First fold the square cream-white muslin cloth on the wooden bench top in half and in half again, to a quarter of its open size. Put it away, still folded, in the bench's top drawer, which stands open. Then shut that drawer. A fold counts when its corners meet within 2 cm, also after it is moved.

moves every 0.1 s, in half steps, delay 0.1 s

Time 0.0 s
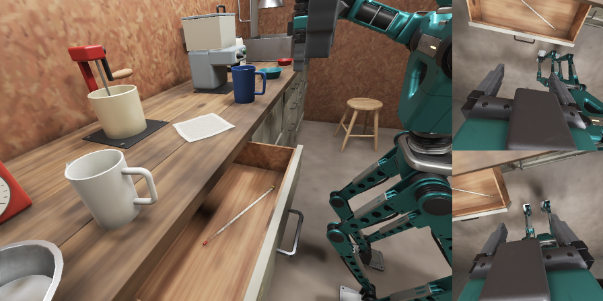C531 R556532422500600500542500591094e602492478 L535510334500600500542500591094e599469300

hold
L500500498
L498502494502498500500
L495504486502494502500
L493506476504488504500e501520480
L490510468506484504500e499532472
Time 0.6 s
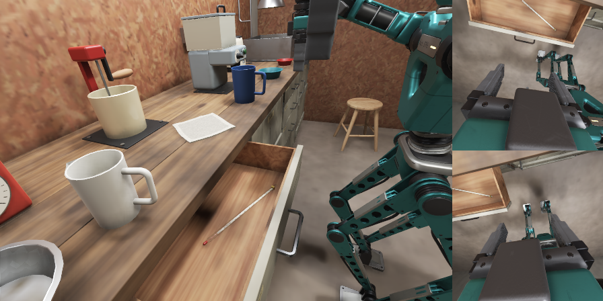C531 R556532422500600500542500591094e602492478 L534510332499600502539499592094e599471297

L488516463508480504500e498538468
L486522457510478503500e498544464
L484530453510474503500e496552462
L480538453512472501500e492562462
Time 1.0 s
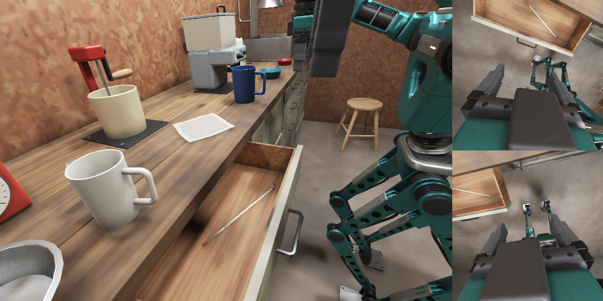C531 R556532422500600500542500591094e602492478 L531514323496600508524493597094e599481289

L476546457514470499500e486572465
L474556461514468499500e482578467
L470564470514468497500e477584473
L467568482514470495500e471590481
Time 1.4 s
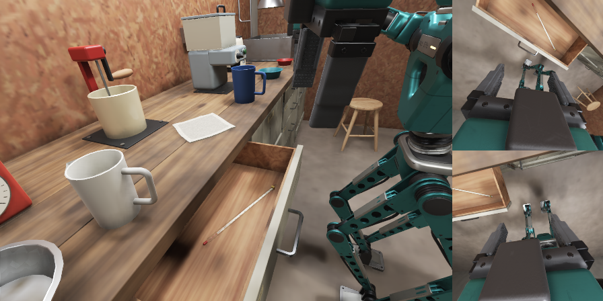C531 R556532422500600500542500591094e602492478 L526526314493598518500482598094e594499282

L462576496514470493500e462592492
L458578510512472493500e454590502
L455576528512474491500e449590515
L452572547510476491500e443588525
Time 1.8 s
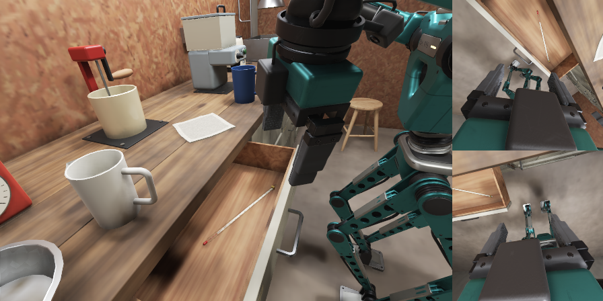C531 R556532422500600500542500591094e602492478 L517542314494596526478473594094e585519283

L449568561508478492500e440578537
L450558577506482492500e436570549
L453546589504484494500e435558557
L453536599502486496500
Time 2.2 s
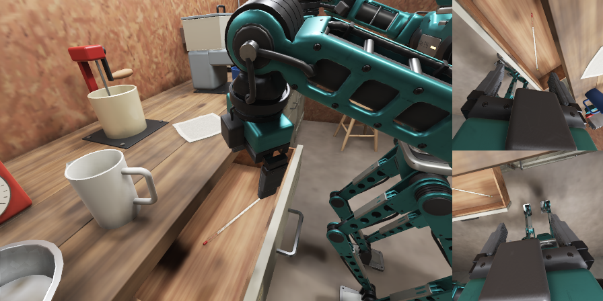C531 R556532422500600500542500591094e602492478 L506556330496595531461470587094e571535294

L457524604498488496500
L464512608496490498500
L468502608496492502500
L473494604496494504500
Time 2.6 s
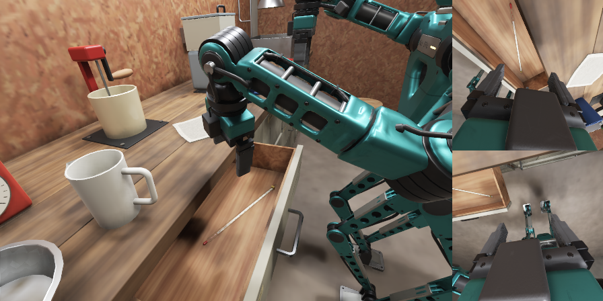C531 R556532422500600500542500591094e602492478 L498561353496596529453473584094e558541311

L479488597496494504500
L483482591496494504500
L488480581496494506500
L492480569496496506500
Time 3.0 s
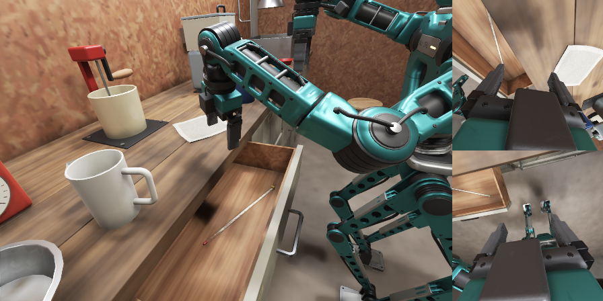C531 R556532422500600500542500591094e602492478 L494558375492596525450474583094e551540325

L495480558496498506500
L496484546496498506500
L500488530498498504500
L499492516500498502500
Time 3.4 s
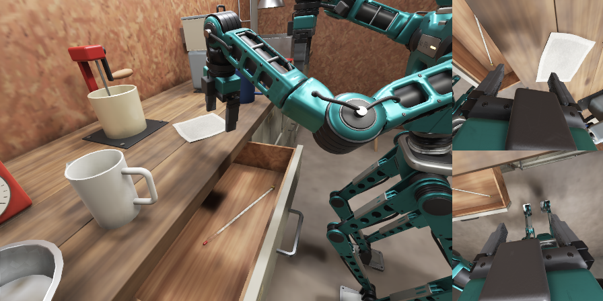C531 R556532422500600500542500591094e602492478 L493554386487597522449475582094e548538333

L500498506
hold
hold
hold
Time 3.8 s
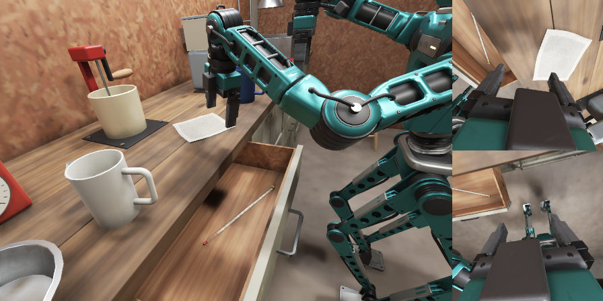C531 R556532422500600500542500591094e602492478 L493553388486597522449474582094e548538334

L493516510496500498460
L487532523492498494460e491490526
L484540531490496493460e490488537
L482542531490496493460
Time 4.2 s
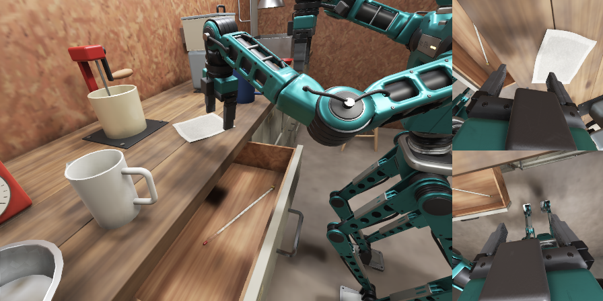C531 R556532422500600500542500591094e602492478 L491559392489598516446481582077e547537339

L480544533490496493460
L482544531490496493460
L487544523492496494463
L491540515494498498500
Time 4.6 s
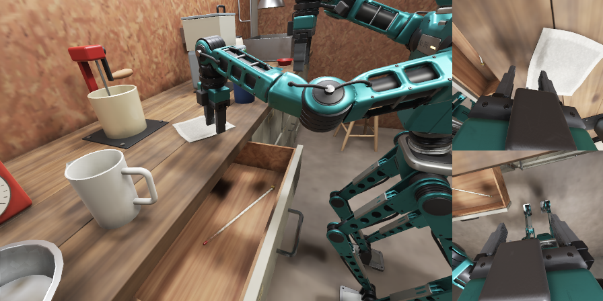C531 R556532422500600500542500591094e602492478 L487569398495599509443490582041e546536350

L496534506
L498524502500500500500
L500512500
hold
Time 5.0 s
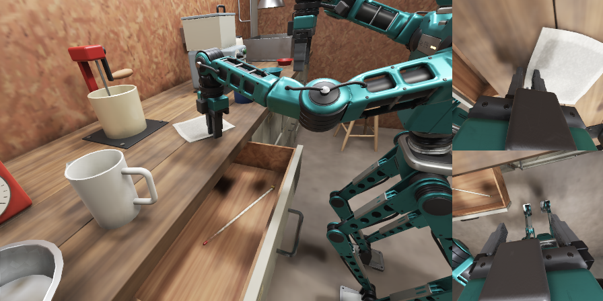C531 R556532422500600500542500591094e602492478 L486574399495600508443491582022e546538352

hold
L500506498500500500478
hold
hold
L502506498498500498500
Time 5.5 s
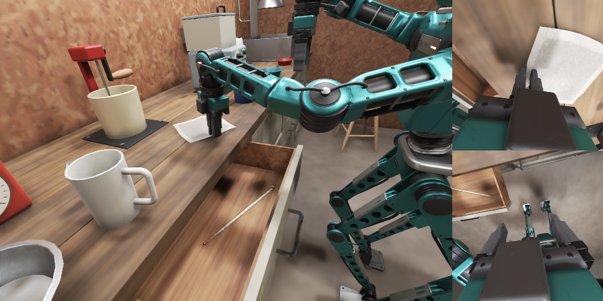C531 R556532422500600500542500591094e602492478 L486573399494600508443490582006e546538351

hold
L502514498
L506510494
L514500491500496498500
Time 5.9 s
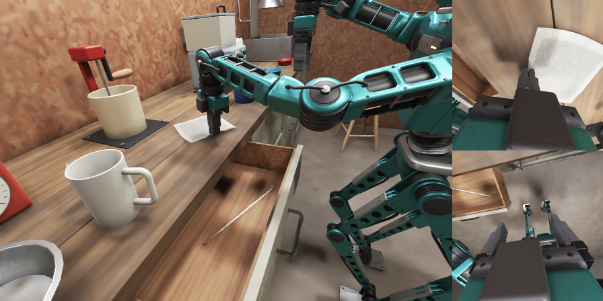C531 R556532422500600500542500591094e602492478 L487572399494600508443490582003e546537351

L531496488500492498500
L550496491500486498500
L564496497500480498500e510520453
L572494498500478498500e509508447
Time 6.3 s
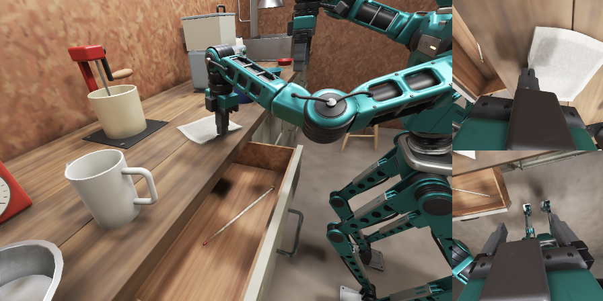C531 R556532422500600500542500591094e602492478 L496572398494600507435491575002e547542343

L574494496500476498500e509498445
L572496496500476498500e507490450
L564498499500480498500e506486458
L554498499500484498500e504484468
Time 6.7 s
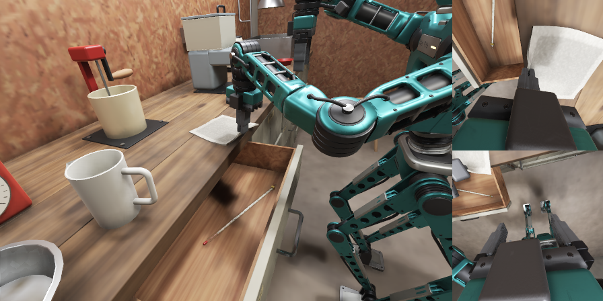C531 R556532422500600500542500591094e602492478 L512571397493600505424491564002e549541332

L542496498500486500500e505486474
L532498498500490500500e503488482
L520500499500494498500e501492490
hold
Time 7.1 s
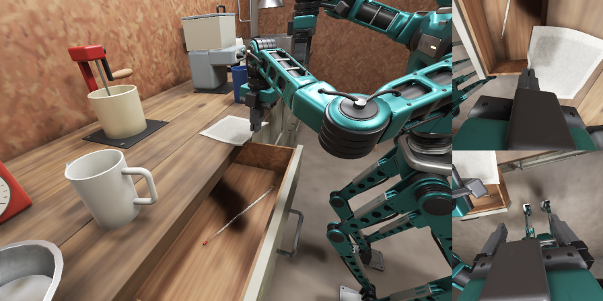C531 R556532422500600500542500591094e602492478 L519570396493600505419491558002e549538328

hold
hold
hold
L488488507502498502500
L477478515e491478515
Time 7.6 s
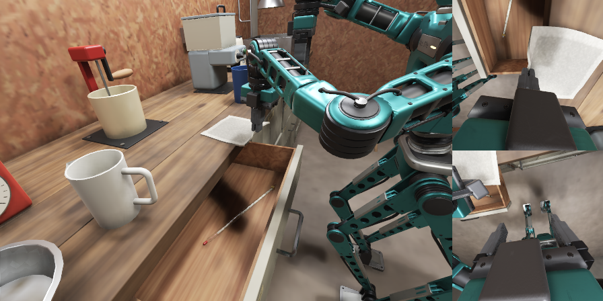C531 R556532422500600500542500591094e602492478 L518569397493600505418491557002e549537329

L461476526502498502500e485468529
L448480533502496504500e484474543
L440488535502496504500e487482549
L438492537502498504500
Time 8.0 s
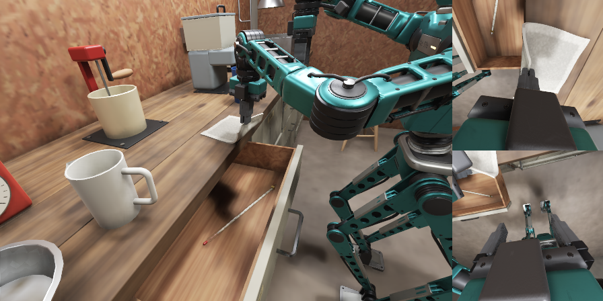C531 R556532422500600500542500591094e602492478 L508565404491599507417489555002e546532338

L438490537502498504500
L440488537502496506500
L438492537502496506500
L440502537502498504500
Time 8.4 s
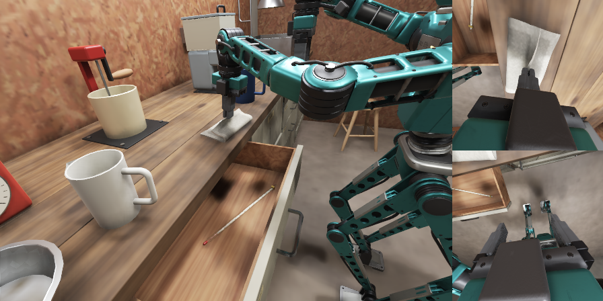C531 R556532422500600500542500591094e602492478 L494563412488599508417486553002e545528352

L452520531502498504500
L467532522
L481534511
L490526505
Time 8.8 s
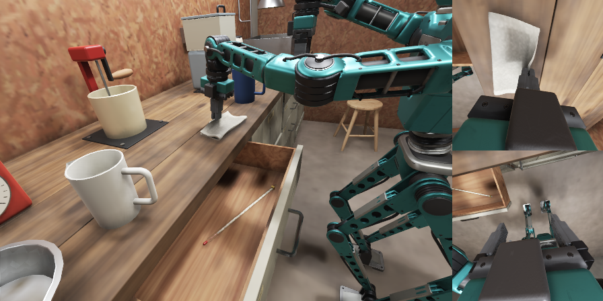C531 R556532422500600500542500591094e602492478 L486569417487599509416484553002e545528362

L496514502
L500504500
hold
hold
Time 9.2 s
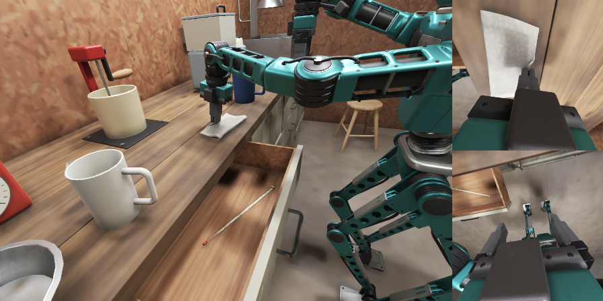C531 R556532422500600500542500591094e602492478 L486570417487599509417484553002e545528362

L500502500500500500512
hold
L500500500
hold
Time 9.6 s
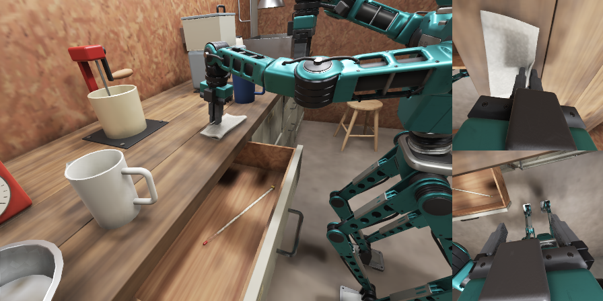C531 R556532422500600500542500591094e602492478 L486571417487599509417484553014e545528362

L500498500
L498486500
L498474502500502500500
L502468508496514498500
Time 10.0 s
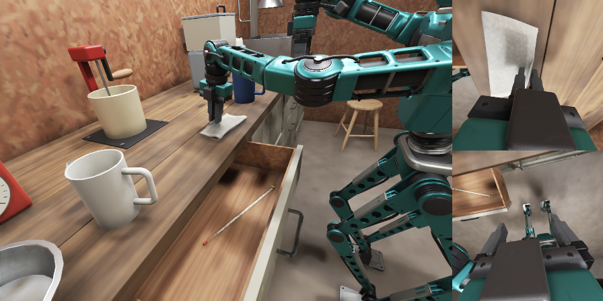C531 R556532422500600500542500591094e602492478 L486568418487599509417484553014e545527363

L509470512492528498500
L515482517490542499500
L519494517488552497500
L521498519486558497500
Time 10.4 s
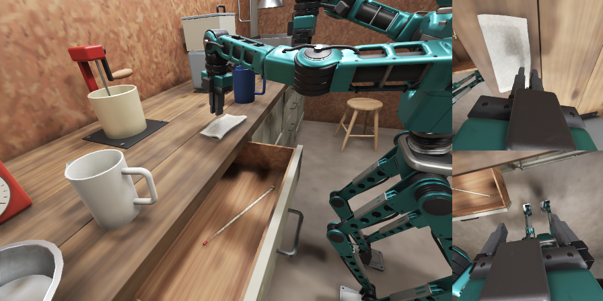C531 R556532422500600500542500591094e602492478 L489564421490599505436490576014e546523368

L521498519486558497500
L519498517486558497500
L519498517486560497500
L521498519486560497500e509486526
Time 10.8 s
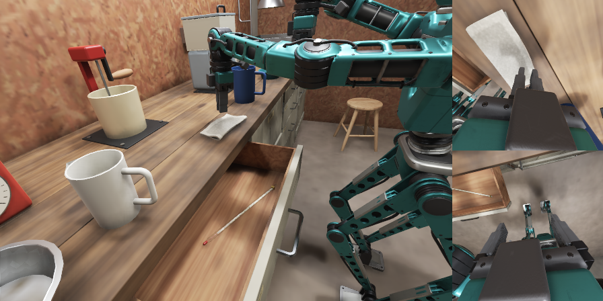C531 R556532422500600500542500591094e602492478 L493563425493600498477500597014e548521375

L521496519486558497500e509486524
L519496519486558499500e507492524
L519498517486558497500e509496522
L517498515488554497500e505492520
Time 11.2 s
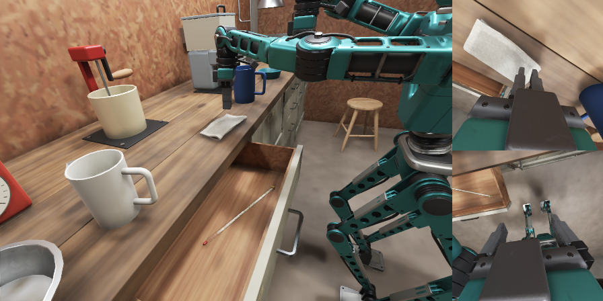C531 R556532422500600500542500591094e602492478 L498562429492599490521511597014e550519380

L515498513488546499500e505494514
L511498511490538499500
L509500512492532498500
L508506508496524498500
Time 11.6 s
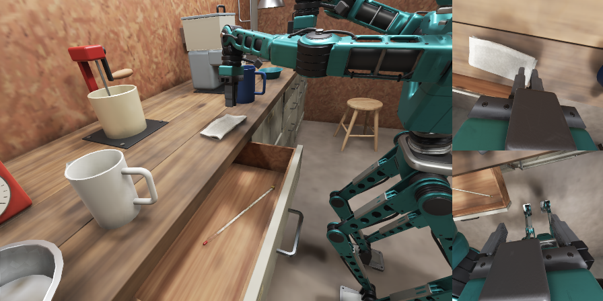C531 R556532422500600500542500591094e602492478 L500562431490598485550518585014e552518382

L506512504498516498500
L502510502
L500504502498502500500
hold
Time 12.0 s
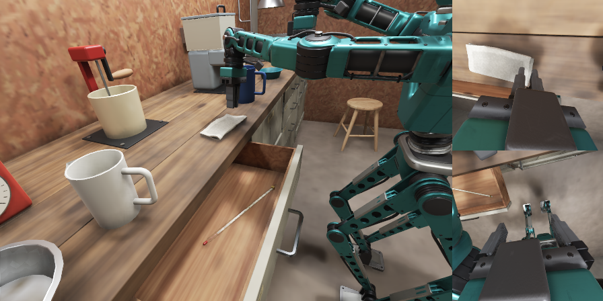C531 R556532422500600500542500591094e602492478 L501564432489598484556519580014e552519383

hold
hold
hold
L500516500500500500514
L500532500
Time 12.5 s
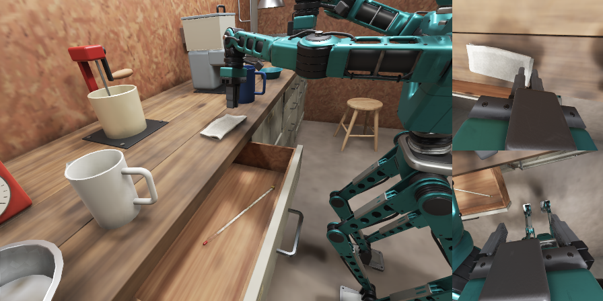C531 R556532422500600500542500591094e602492478 L501564432489598484556519580014e552520383

L498540498
L498536498
L500528500
L500518502
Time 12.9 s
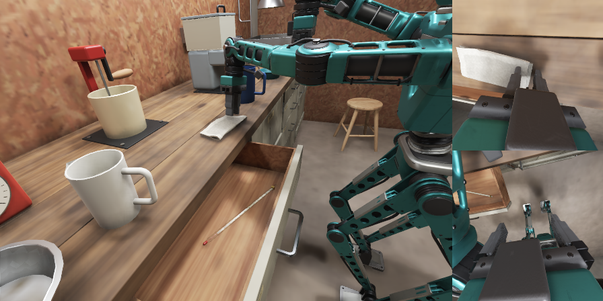C531 R556532422500600500542500591094e602492478 L501572432489598484556519580028e551524382

L500510502
hold
hold
L500508500500500500472
hold
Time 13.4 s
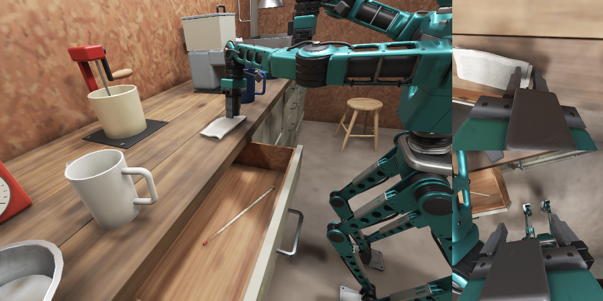C531 R556532422500600500542500591094e602492478 L501573432489598484556519580028e551524382

hold
hold
L500506500
hold
